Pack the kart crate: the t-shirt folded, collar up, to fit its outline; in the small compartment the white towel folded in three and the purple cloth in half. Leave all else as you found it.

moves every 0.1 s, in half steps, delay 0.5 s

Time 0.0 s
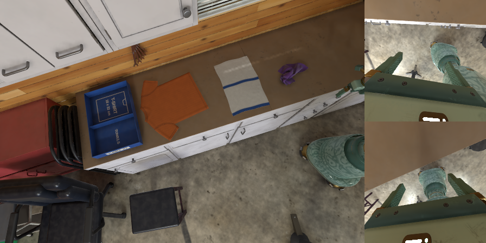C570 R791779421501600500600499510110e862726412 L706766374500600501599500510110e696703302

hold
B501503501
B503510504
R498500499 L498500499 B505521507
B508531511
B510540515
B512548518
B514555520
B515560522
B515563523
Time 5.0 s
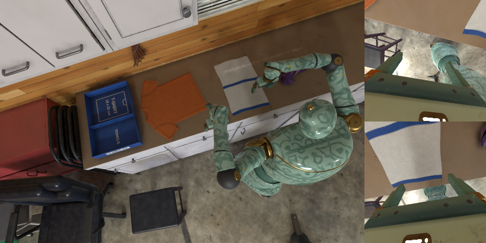C570 R588779393501600500596499529110e660727398 L514766331500600501596500529110e518703259

B502557500
B502556500
B503555500
B502553500
B502550501
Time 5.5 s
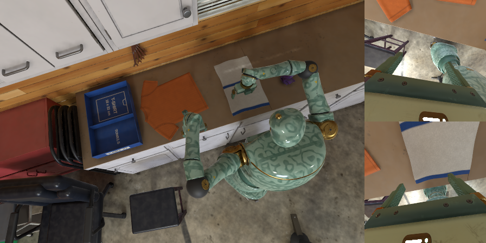C570 R558779385501600500596499529110e629727390 L483766323500600501596500529110e487703251

B502548501
B502545500
B502543500
B502540500
B501537500
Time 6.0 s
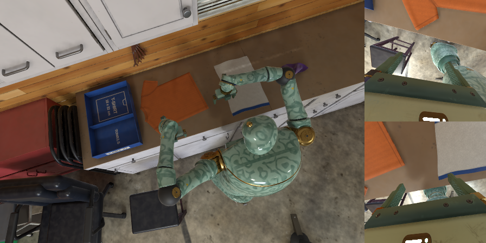C570 R531780379501600500596499529110e602727383 L456766316500600501596500529110e460703244

B501533500
B501530500
B501527500
B501524500
B501520500
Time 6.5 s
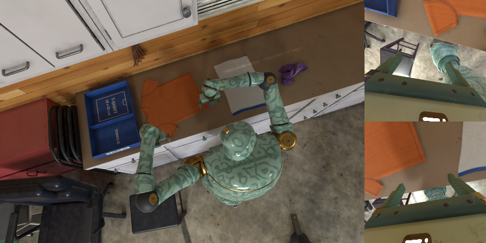C570 R509780373501600500596499529110e581727378 L435766310500600501596500529110e439703238

B501516500
B500513500
B500509500
B500505500
hold
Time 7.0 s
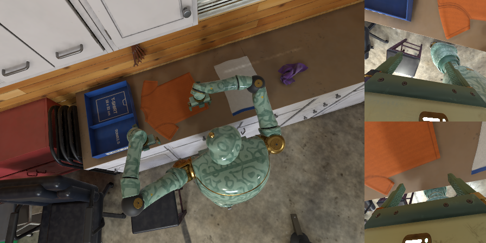C570 R496779370501600500596499529110e568727375 L422766307500600501596500529110e426703235

hold
B500501500
B500503500
B500504500
B501505500
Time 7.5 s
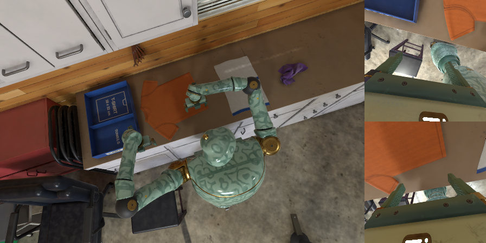C570 R493780369501600500596499529110e564727374 L418766306500600501596500529110e422703234

B501506500
B500507500
B500508500
B500509500
B500509500
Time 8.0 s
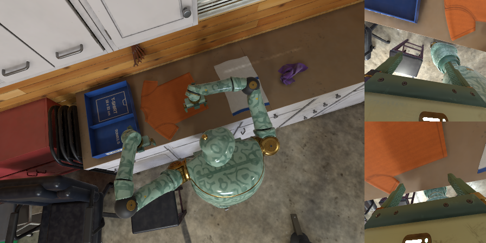C570 R491779368501600500596499529110e563727373 L416766305500600501596500529110e421703233

B501510500
B501510500
B500511500
B500511500
B501511500
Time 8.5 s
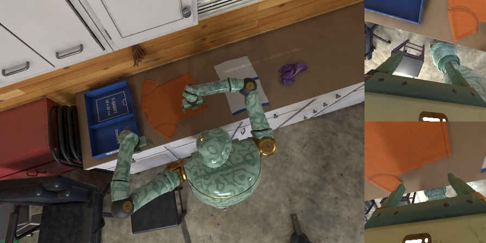C570 R487780367501600500596499529110e558727372 L412766304500600501596500529110e417703232

B501511500
B500511500
B500511500
B500511500
B501511500
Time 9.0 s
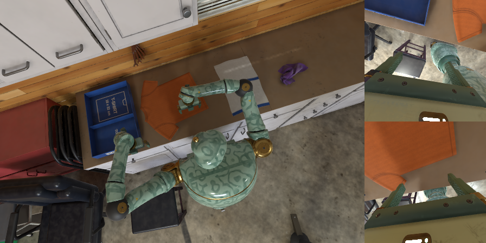C570 R482779366501600500596499529110e553727371 L407766303500600501596500529110e411703231

B501510500
B500509500
B500509500
B500508500
B500507500
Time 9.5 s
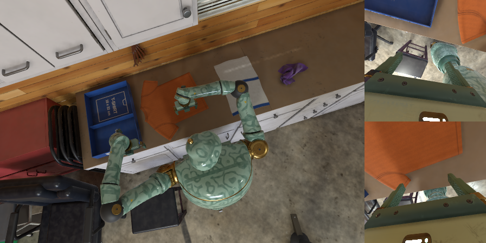C570 R477779364501600500596499529110e549727370 L402766302500600501596500529110e407703230

B500506500
B501506500
B501505500
B500503500
B500502500
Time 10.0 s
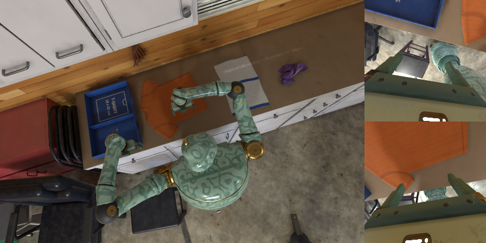C570 R472780363501600500596499529110e543727368 L397766300500600501596500529110e402703228

hold
hold
hold
B500501500
hold
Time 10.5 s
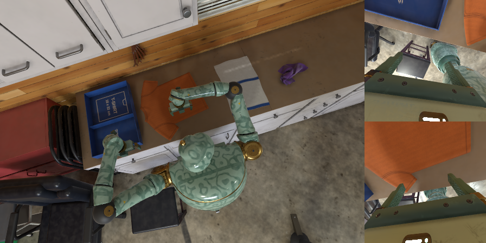C570 R470780363501600500596499529110e541727368 L395766300500600501596500529110e400703228

B500502500
hold
B500502500
B500503500
B500503500
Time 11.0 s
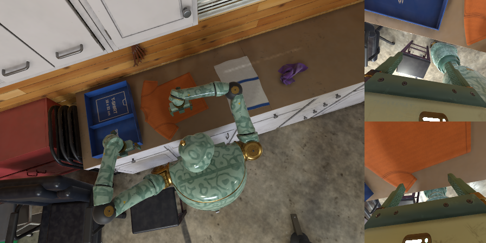C570 R470779363501600500596499529110e541727368 L395766300500600501596500529110e399703228

B500503500
B500504500
B500504500
B500504500
B500504500
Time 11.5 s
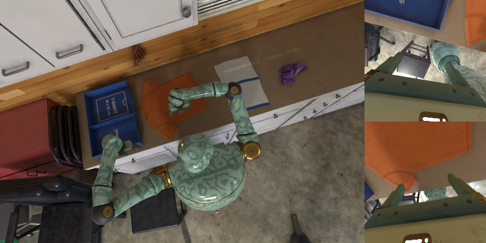C570 R469779362501600500596499529110e540727367 L394766300500600501596500529110e398703227

B500505500
B500505500
B500505500
B501505500
B501506500
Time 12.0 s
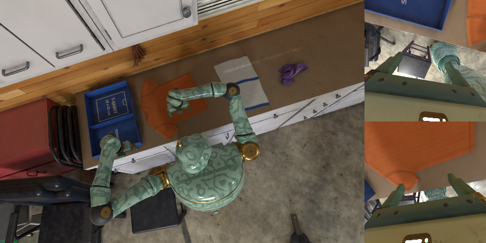C570 R466779362501600500596499529110e538727367 L392766299500600501596500529110e396703227

B500506500
B500498500
hold
hold
hold
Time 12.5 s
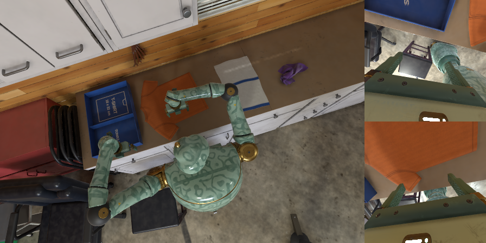C570 R464779361501600500596499529110e535727366 L389766299500600501596500529110e393703226

hold
hold
hold
hold
hold
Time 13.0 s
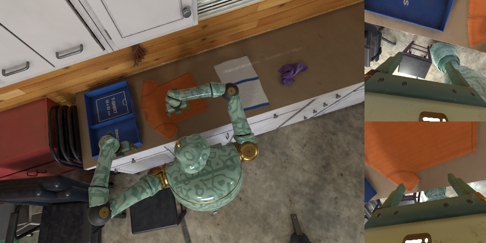C570 R464780362501600500596499529110e536727366 L390766299500600501596500529110e394703226

hold
hold
hold
hold
hold
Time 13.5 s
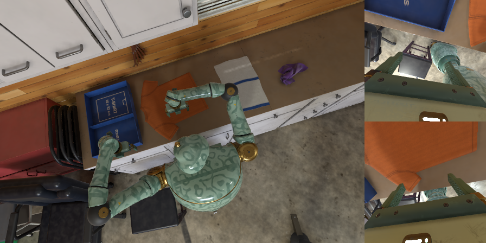C570 R464779361501600500596499529110e536727366 L389766299500600501596500529110e394703226

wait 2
B500498500
B500495500
B500494500
B500496500
L498496506e481512504 B500502500
L491490524502500501500e448536519
L483482545504500501500e435542537
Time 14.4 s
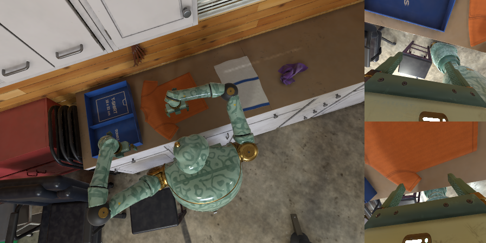C570 R464780361501600500596499529110e536727367 L390766299500600501596500529110e395703227

L483472562504500501500e443528553
L483466573504500501500e456514565
L477464577506500502500e464508572
L473464582506500502500e472506575
L475462583507500503500e480502576
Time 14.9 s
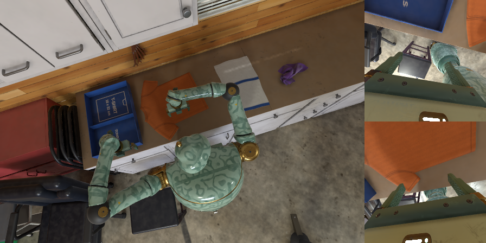C570 R465779361501600500596499529110e537727367 L389765302500600502596500529110e387708230

L480462582507500503500e487498574
L479462578e493496570
L479466571506500502500e497498565
L483472562506502502500e498500555
L489480547506502502500e500500540
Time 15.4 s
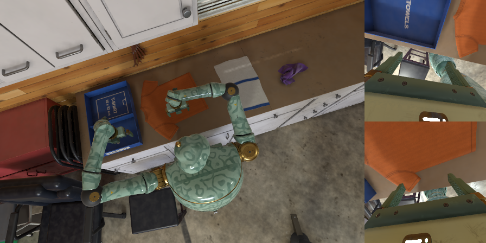C570 R465780362501600500596499529110e537727367 L384756322498600505596500529110e379710249

L495488524
hold
hold
hold
hold
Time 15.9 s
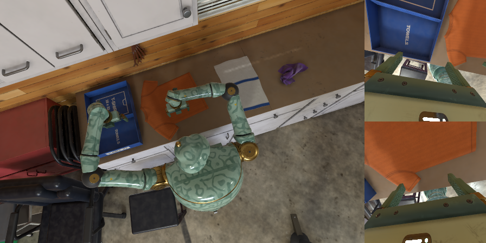C570 R465779362501600500596499529110e537726367 L379747340497600509596500528110e378709265

hold
L501498498
Le496506500
L501498498
hold
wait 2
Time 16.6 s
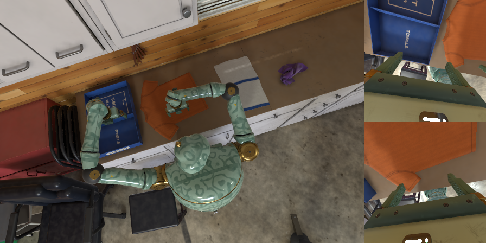C570 R465780362501600500596499529110e537727367 L379746342497599510596500528110e378709266

hold
R498500495497500501500
R495500490494502504500
R494500483489502507500e506502502
R491498477486502508500e504496500
R489496472483504511500e510498502
R485494466478506513500e511504504
R481492459473508515500e509502504
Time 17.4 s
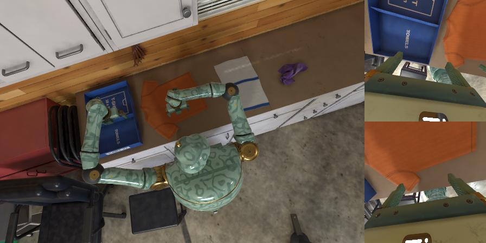C570 R465780361500600498596500529110e537727367 L379746342497599510596500528110e378709266

R478488455468510516500e512500502
R475480452466514517500e515506506
R470474448461518519500e515508506
R467464447455522522500e515506506
R464454448451526522500e521506506
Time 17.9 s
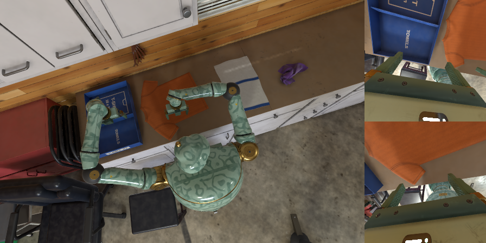C570 R462779355492599486596511525110e538727367 L379746342497599510596500528110e378709266

R460442453447530521500e521506506 Le500496500
R457432460443534521500e521508506 Le500500500
R454422474437538519500e524512509
R455414489433544518500e524510509
R455408506430548514500e527508508
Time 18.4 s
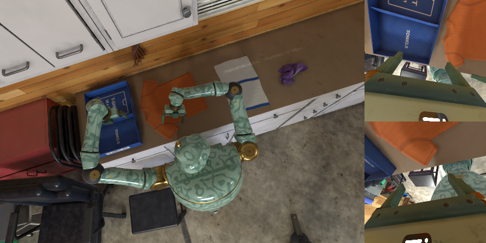C570 R454773342470584455594534501110e543728369 L379746342497599510596500528110e378709266

R455408523426552510500e525510507
R456410548422554507500e525512507
R462418567419556504500e525514507
R469432587419560499500e528512506
R478450603417560494500e530510505
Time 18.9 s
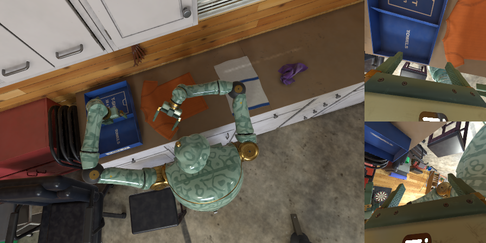C570 R443756335443551436582537457110e547729370 L379746342497599510596500528110e377709266

R488472617414560489500e526514505
R498496623414560484500e528512504
R509518623415560483500
R521544615414558478500
R533566605414556474500e527510502
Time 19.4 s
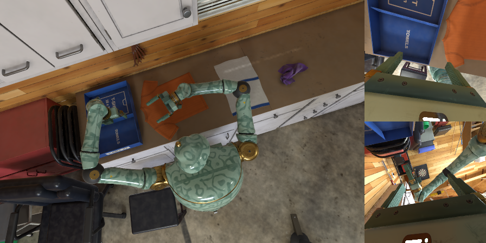C570 R433735348412509453547493412110e553731371 L379746342497599510596500528110e378709266

R546584592416554468500e527512502
R560606578415554464500e527514502
R575618563419556459500e526506499
R586624543425556456500e520498497
R596618528432556455500e519496496
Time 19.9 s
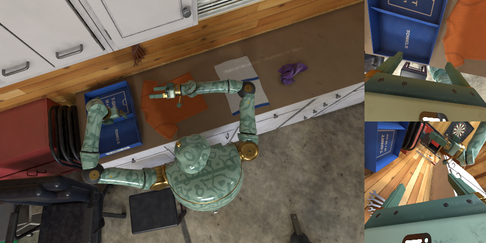C570 R434737381400507506491421439110e561733371 L379746342497599510596500528110e377709266

R603608511438552455500e519498496
R607598495444548455500e519498496
R606584487451544456500e512494496
R605572478457540456500e514498497
R599556471462536460500e514498497
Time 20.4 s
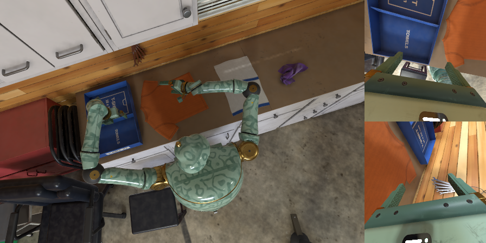C570 R452766398420552531451415518110e568735371 L379746342497599510596500528110e378709266

R593544469467532462500e510498497
R584534470471528463500e510496497
R575526471476522467500e507500498
R566520472479518471500e507500498
R557512474483516477500e510498497
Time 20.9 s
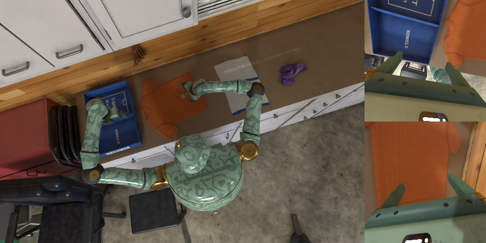C570 R479788395459588523445456571110e573735370 L379746342497599510596500528110e377709266

R547508477486512480500e507500498
R538506484489508483500e503498499
R528502489492506486500e503498499
R518500492495506492500
R508500495
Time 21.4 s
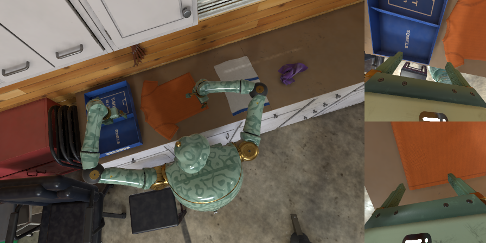C570 R497795388486599508453486587110e575735370 L379746342497599510596500528110e378709266

R503500499501500498500
hold
hold
L501498498
hold
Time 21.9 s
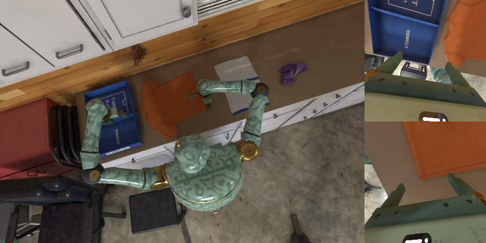C570 R506796384499600500460500592110e577735369 L379746342497599510596500528110e378709266

hold
L496500494500498500500
L490500488501496498500
L482504480503496499500
L476506474503494497500e492510469
L470510465504494495500e491514460
L466514459505492493500e487520455
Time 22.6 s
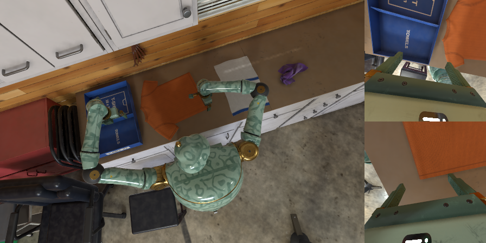C570 R506797384500600500460500591110e576735369 L379746342497599510596500528110e378709266

L466522455505492493500e485530449
L466530453506494489500e483536449
L472540455507494488500e481548448
L480548458508496486500e482554451
L488556463506500483500e480566456
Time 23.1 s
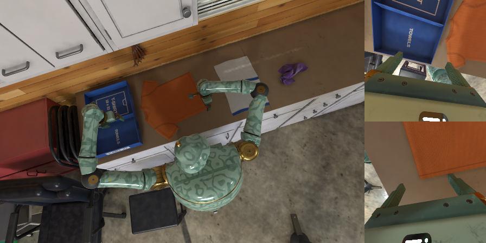C570 R506797384500600500460500591110e576735369 L373748336499599512595497532110e376712260

L501562475508506479500e479574464
L518570487508510479500e480578473
L533572502508514479500e481580488
L550570515510520478500e481584504
L568566528512528479500e481584521
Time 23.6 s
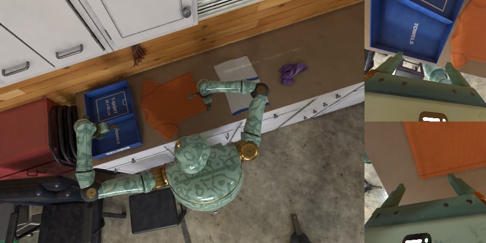C570 R506797384500600500460500591110e576735369 L365758324509598520592484537110e370727244

L585558541512534481500
L601546549512540485500e483574556
L613536551512544490500e488562570
L622522551513548494500e492546583
L629512544511552498500e496530590
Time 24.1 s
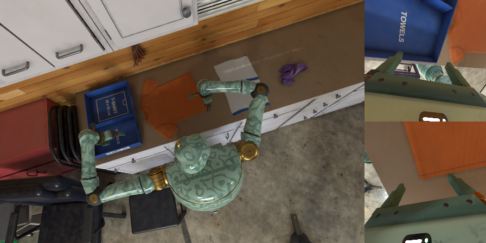C570 R506797384500600500460500591110e576735369 L372776324531592525590464523110e365749242

L630504536512552502500e502514597
L625498526514554509500e506496596
L618498515512552513500e511480594
L607498504511552517500e517466592
L594500495511548521500e523454586
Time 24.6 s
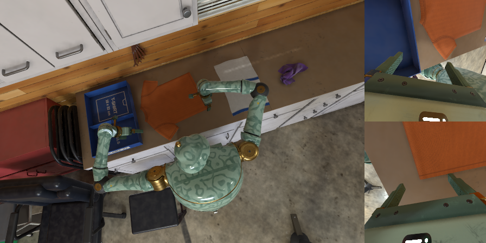C570 R506797384500600500460500591110e576735369 L400786336548586518588454484110e362763262

L579502489510546525500e525444576
L562504483509542527500e528440566
L548508482507538526500e530442556
L533510480505532527500e528442545
L522508483505528527500e531438537
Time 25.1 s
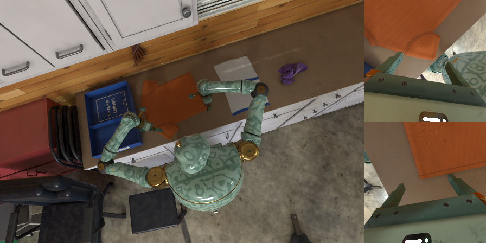C570 R506797384500600500460500591110e576735369 L431787341543590504573467441110e366757286

L513508483503524525500e528442528
L506508485504520523500e526446523
L501506487503516520500e524456516
L499504491503512516500e519466512
L498502493500508511500e514476508
